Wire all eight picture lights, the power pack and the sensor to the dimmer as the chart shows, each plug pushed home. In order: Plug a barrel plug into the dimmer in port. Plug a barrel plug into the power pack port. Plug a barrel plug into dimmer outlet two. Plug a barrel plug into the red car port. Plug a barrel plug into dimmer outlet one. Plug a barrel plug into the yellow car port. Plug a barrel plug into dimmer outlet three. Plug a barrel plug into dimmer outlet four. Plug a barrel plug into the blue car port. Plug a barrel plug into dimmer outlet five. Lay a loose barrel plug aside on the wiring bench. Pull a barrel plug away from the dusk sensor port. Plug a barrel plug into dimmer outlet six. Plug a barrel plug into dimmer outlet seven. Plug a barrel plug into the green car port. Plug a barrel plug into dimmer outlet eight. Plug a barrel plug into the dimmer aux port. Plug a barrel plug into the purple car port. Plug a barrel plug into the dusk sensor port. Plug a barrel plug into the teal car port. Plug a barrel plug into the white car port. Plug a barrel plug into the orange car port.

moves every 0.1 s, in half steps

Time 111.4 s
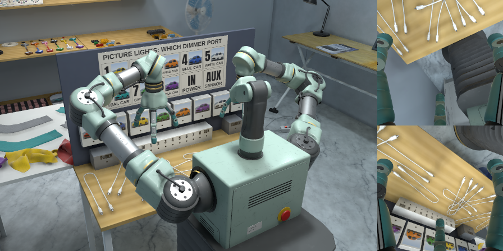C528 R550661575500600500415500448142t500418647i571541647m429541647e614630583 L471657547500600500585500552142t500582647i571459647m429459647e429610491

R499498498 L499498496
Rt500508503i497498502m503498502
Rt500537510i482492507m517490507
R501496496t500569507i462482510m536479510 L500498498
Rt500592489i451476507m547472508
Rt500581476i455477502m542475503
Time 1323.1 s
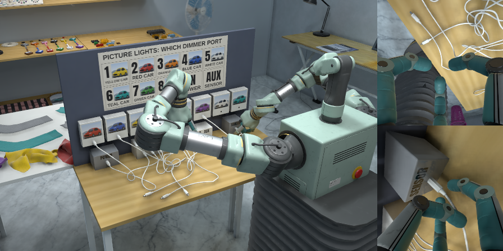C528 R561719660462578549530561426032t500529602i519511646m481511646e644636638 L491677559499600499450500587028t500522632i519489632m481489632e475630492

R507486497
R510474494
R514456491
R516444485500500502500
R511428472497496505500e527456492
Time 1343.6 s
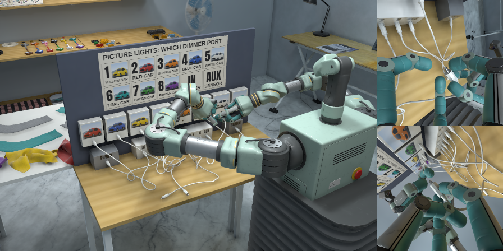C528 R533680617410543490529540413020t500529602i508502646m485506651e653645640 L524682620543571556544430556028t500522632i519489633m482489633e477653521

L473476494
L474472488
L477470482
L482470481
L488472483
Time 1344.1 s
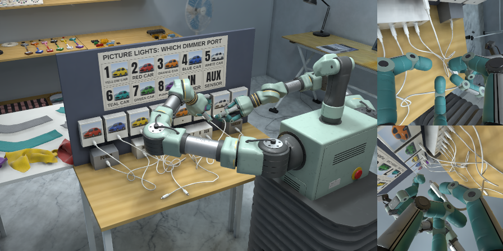C528 R533680617410543490529540413020t500528603i508502646m485506651e653644640 L518676617543571556544429556028t500522632i519489633m482489633e476650518

L491476484
hold
hold
hold
L502496499
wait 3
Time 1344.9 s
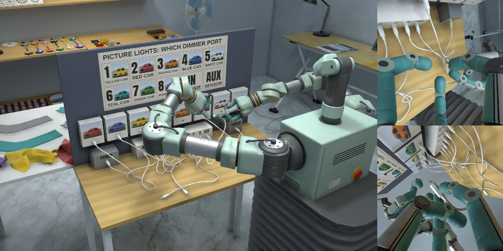C528 R533680617410543490529540413020t500529602i508502646m485506651e653644640 L517674615543571556544430556028t500522632i519489633m482489633e476649516

hold
L497492485495494505500
L494486472488486507500
L488478454483478512500
R504496499502500500500 L484476443478472513500
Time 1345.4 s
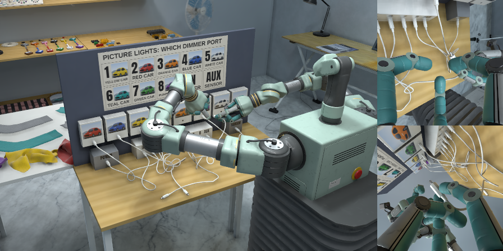C528 R533680617410543490529540413020t500529602i508502646m485506651e653644640 L516672610535577554542436565028t500522632i519489633m482489633e475645514

R511496505505502497500 L480476436476468515500
R522496513506502493500 L478480435474466515500
R532496522509504490500e517458496 L478484435475466513500
R541496528511506486500 L476486435473466510500
R544496533514508485500 L475488433473464508500
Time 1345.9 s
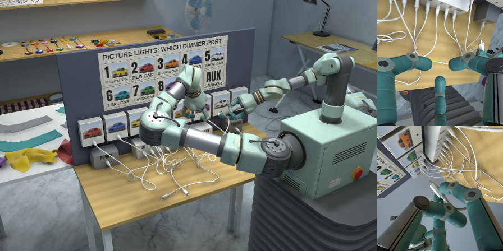C528 R539680621413549496529544415020t500529602i508502646m485506651e657639639 L509669595514589544527454585028t500522632i519489633m482489633e475634507

R544496533514508485500e523450491 L473492432474464506500
R543496535514510485500 L468494433476464507500
R541494534514510485500 L466496433476464505500
R541496534514512483500 L465498430477462503500
R541496536514512483500 L465500430477462501500
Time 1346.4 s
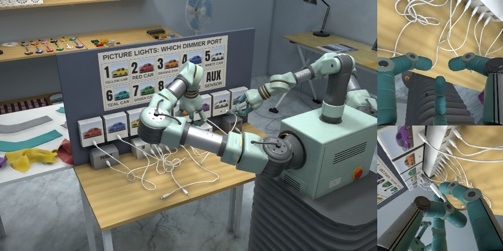C528 R548680630420559509528550418020t500529602i508502646m485506651e662629637 L501669579500596528501472596028t500522632i519489633m482489633e475629500

R541498536514512483500e513464489 L463502430477462501500
R539502536514512485500 L461508427480462499500
R539506538514512485500 L459516427480460497500
R537510537516512485500 L457526427482460496500
R534512539516512485500e499480494 L457534427482460496500
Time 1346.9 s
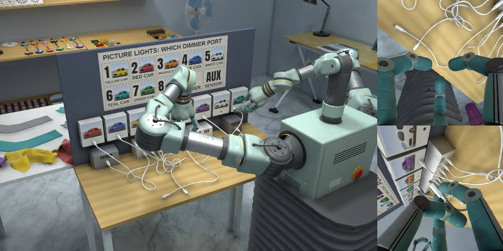C528 R557681639429566523527556421020t500529602i508502646m485506651e666623635 L492673563496599513471487595028t500522632i519489633m482489633e475629490

R534516539514512485500 L456542424482460496500
R530516538514512485500 L454548424483460494500
R528518537514512485500 L452552423485460494500
R525516533513510487500 L458548433489464495500
R520512527510508490500 L467538445493470496500
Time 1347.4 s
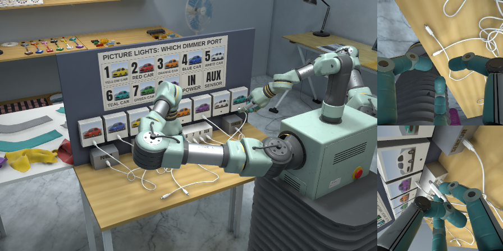C528 R563686648439571536527561425020t500529602i508502646m484506651e665620634 L481684546499600501443499582028t500522632i519489633m482489633e475636477

R513506515 L481522467497482497500
L493508486498492500500
R504500501
hold
hold
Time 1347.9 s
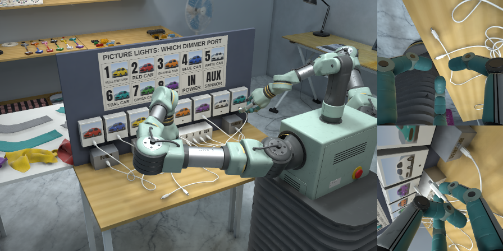C528 R564687650441571538527562426020t500529602i508502646m484506651e665620634 L480686543499600500439500579028t500522632i519489633m482489633e475639474

hold
hold
hold
hold
hold
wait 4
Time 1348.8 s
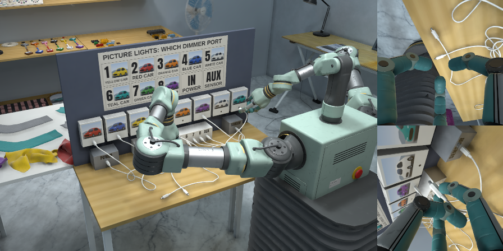C528 R564687650441571538527562426020t500529602i507502646m484506651e665620634 L479686543499600500439500579028t500522632i519489633m482489633e475638474

hold
hold
hold
hold
hold
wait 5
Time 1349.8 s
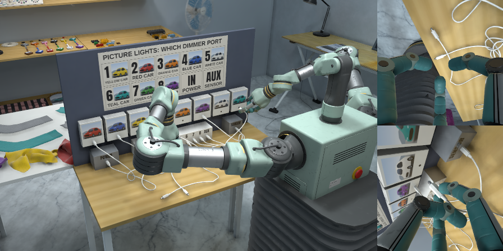C528 R564687650441571538527562426020t500529602i507502646m484506651e665620634 L479686543499600500439500579028t500522632i519489633m482489633e475638474

hold
hold
hold
hold
hold
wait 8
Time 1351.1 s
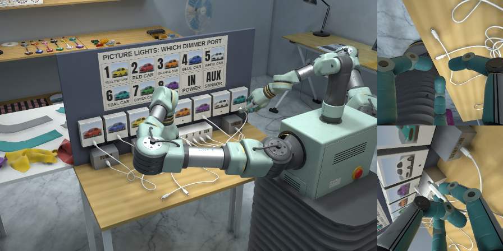C528 R564687650441571538527562426019t500528603i507502646m484506651e665620634 L479686543499600500439500579028t500522632i519489633m482489633e475638474

hold
hold
hold
hold
hold
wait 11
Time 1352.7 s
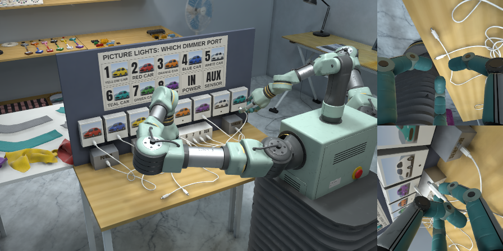C528 R564687650441571538527562426019t500529602i507502646m484506651e665620634 L479686543499600500439500579028t500522632i519489633m482489633e475638474

hold
hold
hold
hold
hold
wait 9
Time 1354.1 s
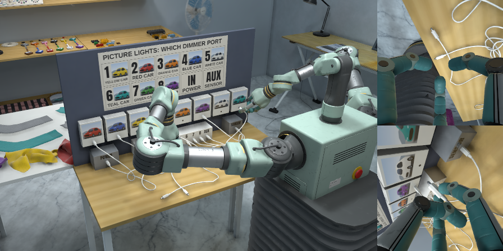C528 R564687650441571538527562426019t500528603i507502646m484506651e665620634 L479686543499600500439500579028t500522632i519489633m482489633e475638474

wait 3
R509498504500502498500
R516500512503502495500
R522500519504504493500e501488496
R525502524504504493500
R527504527504506493500
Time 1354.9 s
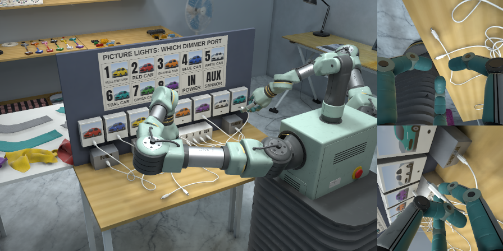C528 R567687653444572540527562426019t500529602i507502646m484506651e666619634 L479686543499600500439500579028t500522632i519489633m482489633e475638474

R526506529504506491500
R524508530504504491500
R519508531504504491500
R516510530504504493500
R514512530503504495500
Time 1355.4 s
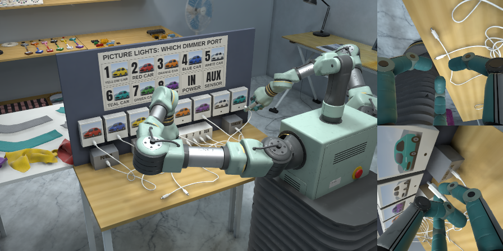C528 R571689660450575544529562427019t500529602i507502646m484506651e666618634 L480686543499600500439500579028t500522632i519489633m482489633e475638474

R507516530503504495500e494524509
R501518531
R493520531
R489518528 L502496499
R488514524
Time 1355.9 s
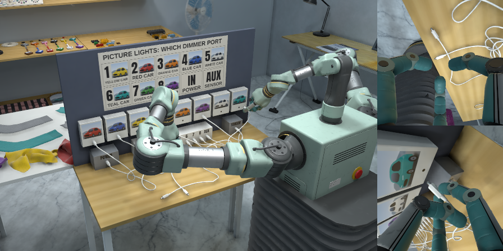C528 R571694668453575546529562428019t500529602i507502646m484506651e664623635 L480686543499600500439500579028t500522632i519489633m482489633e475639474

R492512517
R496506509
hold
hold
hold
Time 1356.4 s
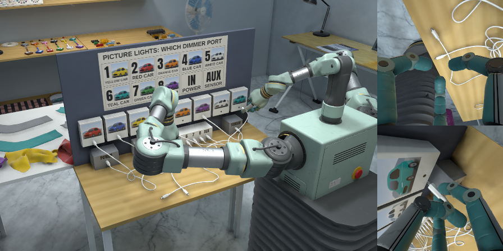C528 R569696670453575546529563428019t500529602i507502646m484506651e662625636 L480686543499600500439500579028t500522632i519489633m482489633e475639474

hold
hold
hold
hold
hold
hold
